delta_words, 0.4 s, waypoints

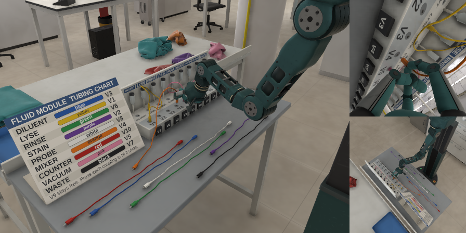R 17 637 1151, -61 56 56, -44 -83 35, 15, tips 0 29 107, 8 4 149, -8 5 149. Base. Camera 1625, 0 54 84, 100 0 0

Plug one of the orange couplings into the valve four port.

R down 5 away 3 tipnear 3 tipright 2 close 15t500500500i489494493m511494493 B500500500
